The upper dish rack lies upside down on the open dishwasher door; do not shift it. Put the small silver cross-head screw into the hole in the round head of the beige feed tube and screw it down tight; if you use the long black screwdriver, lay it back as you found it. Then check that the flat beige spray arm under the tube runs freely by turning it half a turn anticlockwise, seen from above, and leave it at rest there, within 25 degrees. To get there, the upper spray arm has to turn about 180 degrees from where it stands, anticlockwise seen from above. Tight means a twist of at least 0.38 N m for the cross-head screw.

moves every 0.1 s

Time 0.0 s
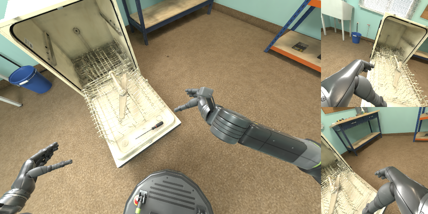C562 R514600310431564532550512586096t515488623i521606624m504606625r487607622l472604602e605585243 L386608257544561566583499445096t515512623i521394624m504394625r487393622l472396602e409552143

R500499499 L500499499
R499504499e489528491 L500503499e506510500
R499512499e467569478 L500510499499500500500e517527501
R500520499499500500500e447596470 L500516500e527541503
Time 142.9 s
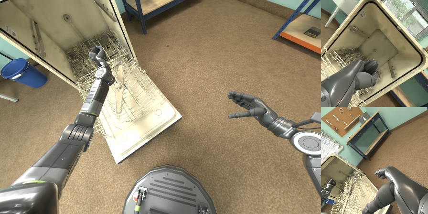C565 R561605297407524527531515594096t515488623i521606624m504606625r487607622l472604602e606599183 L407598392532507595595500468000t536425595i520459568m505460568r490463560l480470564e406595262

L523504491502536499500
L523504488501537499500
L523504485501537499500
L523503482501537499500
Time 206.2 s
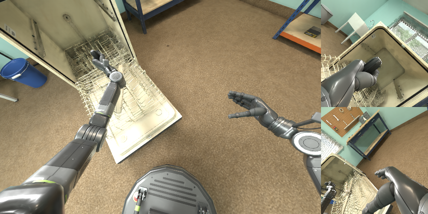C565 R561605297407524527531515594096t515488623i521606624m504606625r487607622l472604602e606598182 L401598385486494599599508514000t537424593i521460567m505463565r490464553l472467556e422600265

L489499496500470501500
L495502497501484501500
L501504499501502500500
L508504501500519499500e476518478
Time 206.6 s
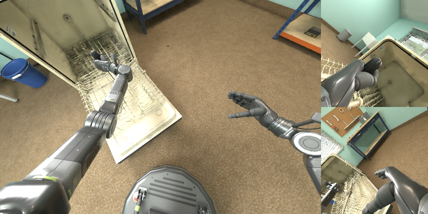C565 R561605297407524527531515594096t515488623i521606624m504606625r487607622l472604602e606598182 L397598384463494593592509537000t537424593i521460567m505463565r490464553l472467557e431594274

L512504502500531500500
L516504501501537500500
L518503499501539500500
L518503496501540500500
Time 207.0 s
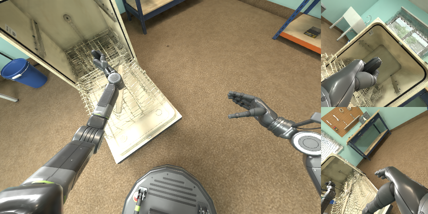C565 R561605297407524527531515594096t515488623i521606624m504606625r487607622l472604602e606598183 L405599386508495600599508492000t537424593i521460567m505463565r490464553l472467557e414601261

L517502494502538500500e451489480
L513502492501532500500e458483488
L511502492501527500500e466481493
L510502492501524500500e472478498
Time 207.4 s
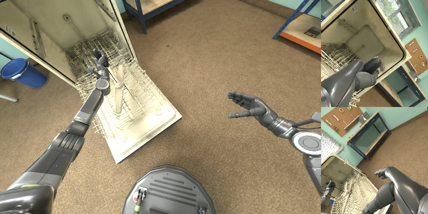C565 R561605297407524527531515594096t515488623i521606624m504606625r487607622l472604602e606598183 L412598383550494586587509451000t537424593i521460568m505463565r490464553l472467556e398596255

L507501494500516500500
L504499495500508500500i500498495m501497498r500498506
L502498497i500499495m502496499
L501497498501501500500i500499493r501498506
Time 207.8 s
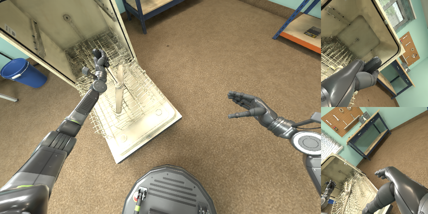C565 R561605297407524527531515594096t515488623i521606624m504606625r487607622l472604602e606598183 L414598382561495579579508440000t537423593i520459568m505462567r490464556l472467557e393592254

L499496500501494500500i500500492m502496498r500497505
L496496501501486500500m501497497r500495504e529525497
L493498502501481500500i501500492m500497496r499494503e535526500
L491499503501477500500e534518506
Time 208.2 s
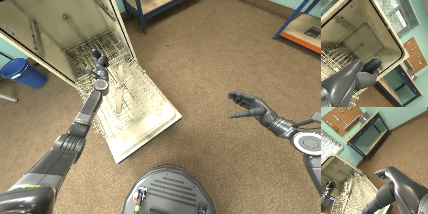C565 R561605297407524527531515594096t515488623i521606624m504606625r487607622l472604602e606598182 L412598383547494588588508453000t537423593i520460568m507462567r491461562l472467556e402599253

L488498504500470500500
L485499503500464500500
L484499502500462500500
L484499500500462500500
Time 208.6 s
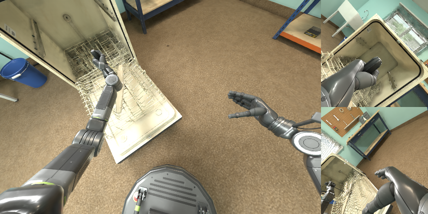C565 R561605297407524527531515594096t515488623i521606624m504606625r487607622l472604602e606598182 L404598385503494600600508498000t537423593i520460568m506462567r490460563l472467556e419602260

L484499497500462500500
L487499496500467500500
L493498497500480500500
hold
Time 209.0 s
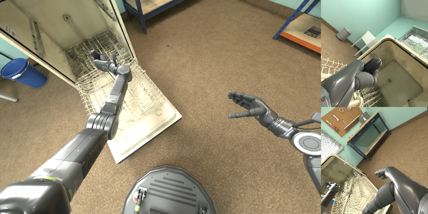C565 R561605297407524527531515594096t515488623i521606624m504606625r487607622l472604602e606598182 L397598384461494592592509539000t537423593i520460567m506462567r490460563l472467557e433594274

Li501498496m499498497r500502495
Li501499495m498498496
Li501499494m498498495r499501494
L498499498500495500500i502500492r499500493
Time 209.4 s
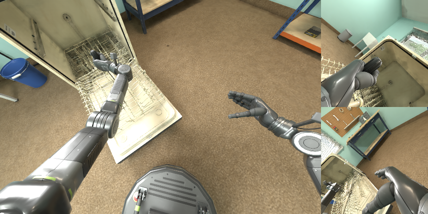C565 R561605296407524527531515594096t515488623i521606624m504606625r487607622l472604602e606598182 L397598384460494592591508540000t537423593i520460568m505462566r490463561l472467557e434593275

L495499497500488500500r499499493
L496501497500489500500i503500492m501497496r500499493
L498504497
L501505498500504499500
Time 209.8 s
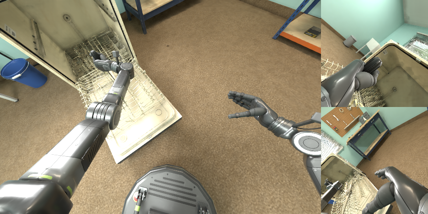C565 R561605297407524527531515594096t515488623i521606624m504606625r487607622l472604602e606598182 L395598383450493586586509551000t537424593i520460567m505462565r490464555l472467556e438586281

L504505500500512499500
L506504500500518499500e478532471
L507504501501520499500e476527472
L510503501501525500500e471525469
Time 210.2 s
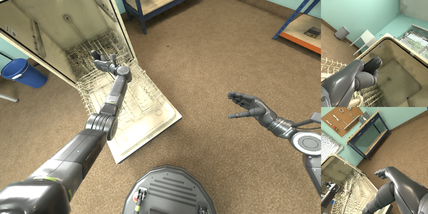C565 R561605297407524527531515594096t515488623i521606624m504606625r487607622l472604602e606599183 L398599385468495595594509532000t537424593i521460567m505462565r490464554l472467556e431596272

L514503501501533500500e462523464
L517503499501540500500e452516462
L519502497502542500500e448505467
L518502494502539500500e452496476
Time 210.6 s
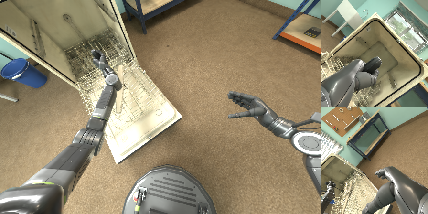C565 R561605297407524527531515594096t515488623i521606624m504606625r487607622l472604602e606598183 L406599386517494598598508483000t537424593i521460567m505462565r490464554l472467556e414602259

L514502493501532500500e461491484
L511501493501526500500e468487491
L511501493501524500500e468481497
L511501492501523500500e461468503
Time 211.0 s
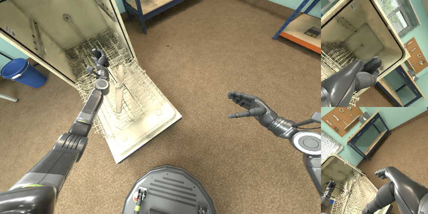C565 R561605297407524527531515594096t515488623i521606624m504606625r487607622l472604602e606598183 L413599384552494585585508448000t537423593i521460568m505462565r490465554l472468556e400597254

L510501490501523500500
L508502488501524500500
L508502488501525500500
L508503487500527500500
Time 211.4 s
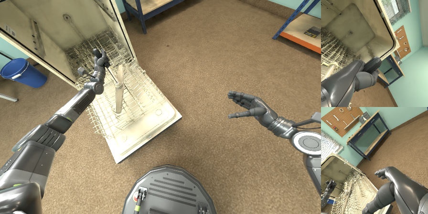C565 R561605297407524527531515594096t515488623i521606624m504606625r487607622l472604602e606598183 L417599380575493565566508425000t537423593i521460568m505462565r490465554l472468556e387581259

L508503486500531500500
L507503486500531500500
L505503487500526501500
L503503489500520501500
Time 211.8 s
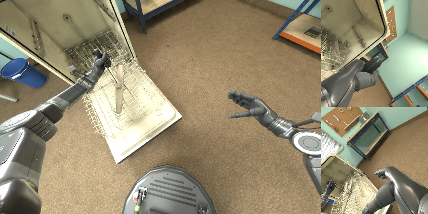C565 R561605297407524527531515594096t515488623i521606624m504606625r487607622l472604602e606598183 L420599375594494534534508406000t537423593i521460568m505462565r490465554l472468556e388571267

L502503490501516500500
L502503491501515500500
L502503491501514500500
L503502491500512500500e553513528
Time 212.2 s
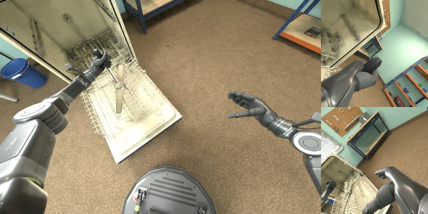C565 R561605297407524527531515594096t515488623i521606624m504606625r487607622l472604602e606598183 L420599372599494516516508402000t537423593i521460568m505462565r490465554l472468556e397572275

L504499490500509500500e541509520
L504497490501507500500e521504510
L503497491e502501501
hold
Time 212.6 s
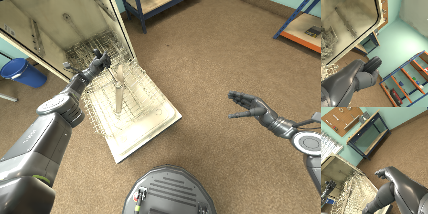C565 R561605296407524527531515594096t515488623i521606624m504606625r487607622l472604602e606598182 L421598369600494507508508401000t537423593i521460567m505462565r490465554l472468556e408574280

L502497495
hold
hold
L500499500501497500500e484498492
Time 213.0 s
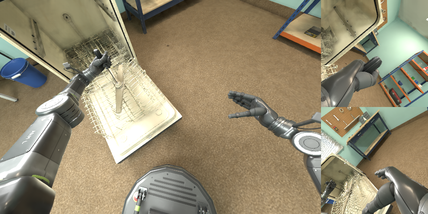C565 R561604296407524527531515594096t515488623i521606624m504606625r487607622l472604602e607598182 L421598369600494507507508401000t537423593i521460567m505462565r490465554l472468556e407574280

L499499502501494500500e464494481
L499499502501491500500
L500498502501490500500
L501498503501490501500
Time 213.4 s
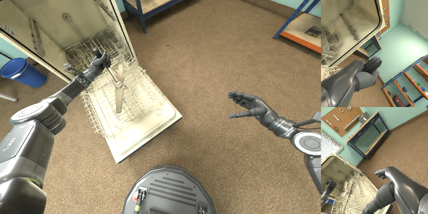C565 R561604296407524527531515594096t515488623i521606624m504606625r487607622l472604602e607598182 L421598371598493518518508402000t537423593i521460567m505462565r490465554l472468556e393571272

L500498504501487501500
L498497507501480500500
L497497510501475500500
L496498511501473500500
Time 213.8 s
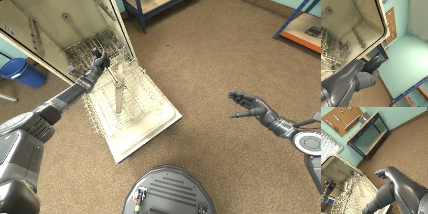C565 R561604296407524527531515594096t515488623i521606624m504606625r487607622l472604602e607598182 L420598375590493542543509410000t537423593i521460567m505462565r490465554l472468556e385572263

L496499510501474500500
L495499508500476500500
L494498506500479500500
L495499503500486500500
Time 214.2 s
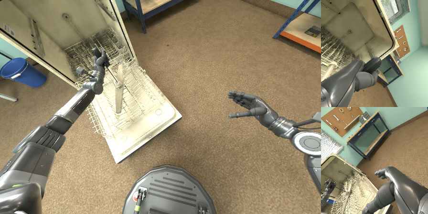C565 R561604296407524527531515594096t515488623i521606624m504606625r487607622l472604602e607598182 L417597380571493570570509429000t537423593i521460567m504462564r490464553l472468556e389586255

L497499501
hold
L500498499500499501500
hold
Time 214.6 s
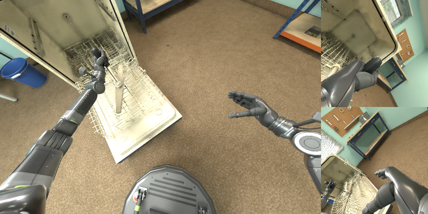C565 R561604296407524527531515594096t515488623i521606624m504606625r487607622l472604602e607598182 L416597381567493574574509433000t537423593i521460567m504462564r490464553l472468556e391590254

hold
L500498500
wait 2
L500497499
L500496499
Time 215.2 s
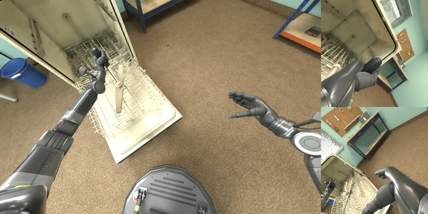C565 R561604296407524527531515594096t515488623i521606624m504606625r487607622l472604602e607598182 L416597381567494574574509433000t537423593i521460567m504462564r490464553l472468556e392590254

L500496497
L500497496
hold
hold
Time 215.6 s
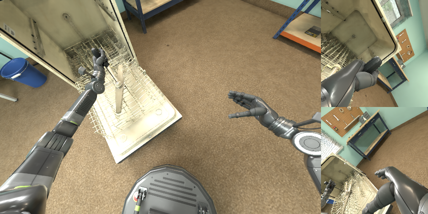C565 R561604296407524527531515594096t515488623i521606624m504606625r487607622l472604602e607598182 L416597380567494574574509433000t537423593i521460567m504462564r490464553l472468556e391590253

hold
L500500499
L500501499
L500502500
L500502500
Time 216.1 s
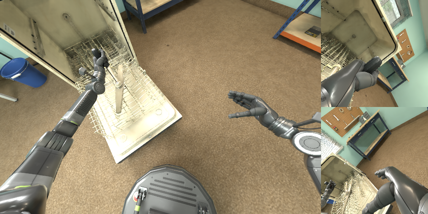C565 R561604296407524527531515594096t515488623i521606624m504606625r487607622l472604602e607598182 L415598380567494574574509433000t537423593i521460567m504462564r490464553l472468556e391590253

hold
hold
Lt497506509i500503503m500502505r500502505l501501505
Lt498522521m500500509r500501508l502499507
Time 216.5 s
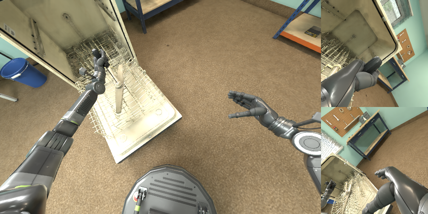C565 R561604296407524527531515594096t515488623i521606624m504606625r487607622l472604602e607598182 L415598380567494574574509433000t537428598i520461569m504463567r490466556l473468559e391590254

Lt498528523i500502504m501499509r500501508l504499507
Lt498523516i501502504m501498509r500500509l504498507
Lt499514508i501502503m501502504r501499509l502499506
Lt500507504i501503503m500504502r501499509l501500505
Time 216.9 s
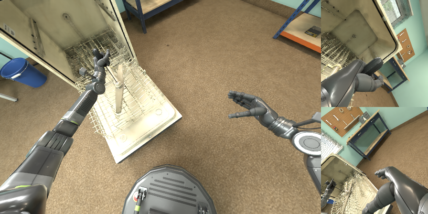C565 R561604296407524527531515594096t515488623i521606624m504606625r487607622l472604602e607598182 L415599380567494574574509433000t536455619i521463573m506463577r491466568l476466568e391590254

Li500503503m500505501r500501505l501501504
Li499503503m500502501r500502504l502500504
Lr500502504l503500504
Li499502503r500501505l502499504
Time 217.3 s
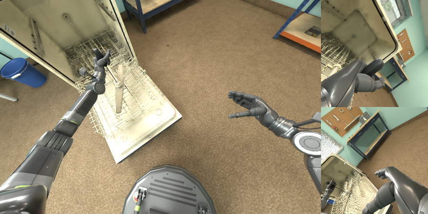C565 R561604296407524527531515594096t515488623i521606624m504606625r487607622l472604602e607598182 L415598380567494574574509433000t536459621i520465575m505466578r491468574l479467573e391590254

Li499502503r500501505l502500504
Lr500501505l501500504
Lr500501505l501500504
Lr500501504l501500504
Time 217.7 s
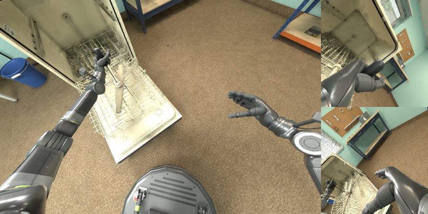C565 R561604296407524527531515594096t515488623i521606624m504606625r487607622l472604602e607598182 L415598380567494574574509433000t536458621i519467578m505466578r491469582l480467579e391590254

Li500501500l501500504
L501497498499500501500l501500504
L502494498499500502500
L502493498499500502500
L502493498499500502500
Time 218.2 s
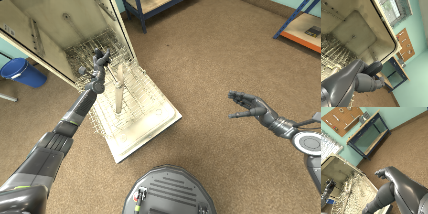C565 R561604296407524527531515594096t515488623i521606624m504606625r487607622l472604602e607598182 L416597380567496574574510433000t537458621i519467578m505466578r491470583l480467583e391591253

hold
hold
L500498499
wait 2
L500494499498499501500
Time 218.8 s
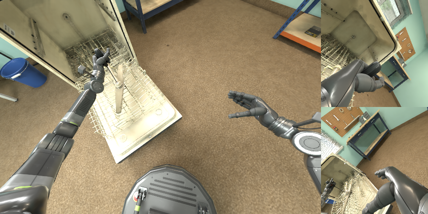C565 R561604296407524527531515594096t515488623i521606624m504606625r487607622l472604602e607598182 L416596380567497574574510433000t537458620i519467578m505466578r491470583l480467583e392592252

L501489500497499502500
L504484500497500502500e527522497
L501486499498500502500e538525499
L498490497497500502500e536522500
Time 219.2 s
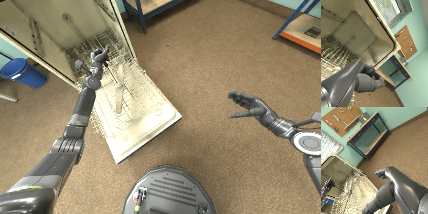C565 R561605297407524527531515594096t515488623i521606624m504606625r487607622l472604602e606598183 L416592381567502574574509433000t537458620i519467578m505466578r491470583l480467583e402601251

L498494497497500502500
hold
hold
hold
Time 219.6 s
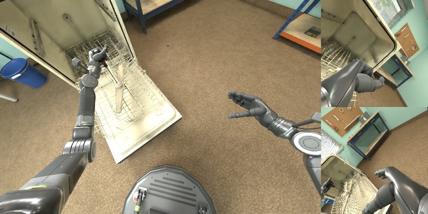C565 R561605297407524527531515594096t515488623i521606624m504606625r487607622l472604602e606598182 L416591380567505574574509433000t537458620i519467578m505466578r491470583l480467583e409604251

L500498499
hold
Lt486498501i500499495m500500493r500503490l502504491
hold
Lt486498501i500499495m500500493r500502490l502504491
Lt488497500i501500494m500499494r500500494l502503491
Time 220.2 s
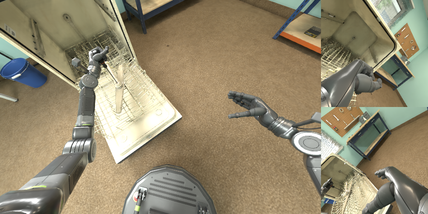C565 R561605297407524527531515594096t515488623i521606624m504606625r487607622l472604602e606598182 L416591380567505574574509433000t526458622i519464577m505466571r491473573l481471574e409604251

Li501500494m500498495r500499495l502501493
Lt493497499i501500493m500498495r500498496l502501493
Li501500493m500497496r500497497l502499494
Li500500494m500497497r499497497
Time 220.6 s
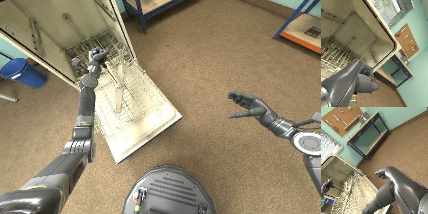C565 R561605297407524527531515594096t515488623i521606624m504606625r487607622l472604602e606598182 L416591380567505574574509433000t517458622i520462572m506466568r492471566l482472566e408604251

Li500499495m500496499r499497497l501498497
Lm500495500r499497497l500498498
Li500499495r499497497l499498498
Lm500497497r499497496l499498497
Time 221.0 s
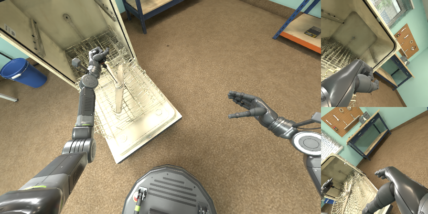C565 R561605297407524527531515594096t515488623i521606624m504606625r487607622l472604602e606598182 L416591380567505574574509433000t516457622i520461569m506463569r491468565l481470564e408604251

Li501499494m500498495
Lt503486495i501499494m500499494r499498495l499499496
Lt505475488i501500493m500499493r499498495l500499496
Lt506471484r499498494
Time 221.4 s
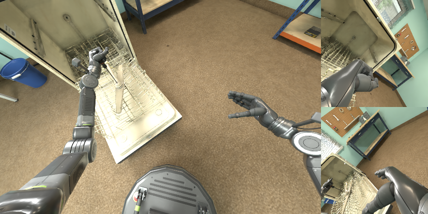C565 R561605297407524527531515594096t515488623i521606624m504606625r487607622l472604602e606598182 L416591380567504575574508433000t518448619i521461567m506464567r491468564l480469563e409604251

Lt505476484i500500493m499498495
Lt505478484i499500492r500498495
Lt504479484m499497497
Lt504479484i498499493m500496498
Lt504480484
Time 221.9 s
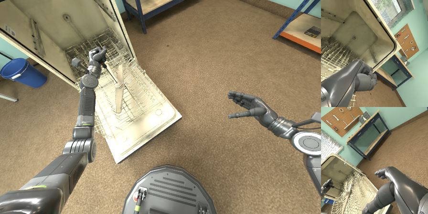C565 R561605297407524527531515594096t515488623i521606624m504606625r487607622l472604602e606598182 L416591380567504574574508433000t520440612i521460567m505463567r491468563l480469563e409604251

hold
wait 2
L499502500500500501500
L498505500501501500500
L499506499500504500500e478487500
